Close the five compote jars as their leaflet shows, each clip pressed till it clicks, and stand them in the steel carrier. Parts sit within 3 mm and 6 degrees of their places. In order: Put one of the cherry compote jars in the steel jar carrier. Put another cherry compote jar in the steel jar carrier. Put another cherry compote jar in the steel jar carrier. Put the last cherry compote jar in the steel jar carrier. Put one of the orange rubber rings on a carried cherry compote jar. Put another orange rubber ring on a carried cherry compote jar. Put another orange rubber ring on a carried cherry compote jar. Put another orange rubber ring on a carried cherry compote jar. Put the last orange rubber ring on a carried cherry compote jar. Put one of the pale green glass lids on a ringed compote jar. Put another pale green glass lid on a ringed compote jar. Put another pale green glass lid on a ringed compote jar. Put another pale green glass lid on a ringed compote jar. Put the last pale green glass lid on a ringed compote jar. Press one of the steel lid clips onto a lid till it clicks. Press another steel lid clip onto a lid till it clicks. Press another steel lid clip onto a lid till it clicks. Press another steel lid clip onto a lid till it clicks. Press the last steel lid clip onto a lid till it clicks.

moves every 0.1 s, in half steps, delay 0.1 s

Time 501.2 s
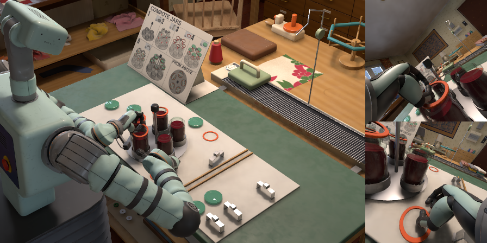C537 R480798575473590533577500563008t515524590i515555591m505536563e494749476 L457767604544573552469567432000t516469590i516456592m506462553e379765620

L498512502
Rt499499500 L495514506
Ri500499500 L497514508
L497512510
hold
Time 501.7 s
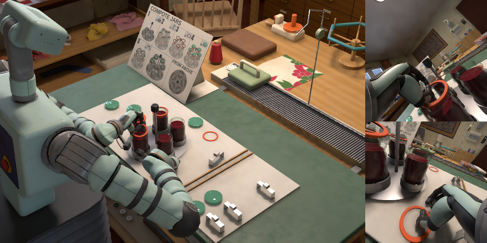C537 R480798575473590533577500563008t515525590i515554591m505536563e494749476 L457767604543574552467567433000t516468590i516455593m506462553e379765619

L499512506502500500500
hold
Rt499500500
hold
L499512506t500498499i501504498
L501510508t501500500i500501500
L501510510t500501500i500499500
Lt500502500i500498500
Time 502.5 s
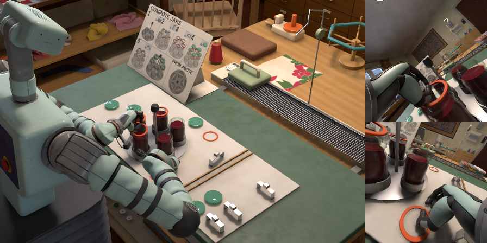C537 R480798575473590533577500563008t514525590i515554591m505536563e494749476 L457767605543574552467566433000t516468590i516455593m506462553e378765620

Ri500500501 L501510506t500503500i500497500
Lt499505500i499496500
Rt500500499 L500510504t499510501i499492500m500501503
Ri499501501 Lt497512502i499494499m500502506
Rt501500500 Lt497513502m500502506
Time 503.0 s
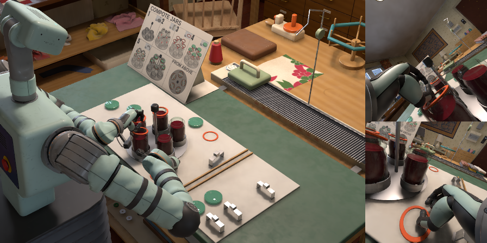C537 R480798575473591533577500563008t514525590i515553592m505536563e494749476 L457767606543574552467567433000t517468588i515450593m506462553e378764621

Rt500500501 Lt496515503i500498499m500501506
L500508500t495522502i499494499
Rt500500501 L498500500500500500500t494530502i499488500m500499503
Ri499502501 L500496502489504505500t493536501i498484501e501496506
L500492502477506507500t495538504i499483508
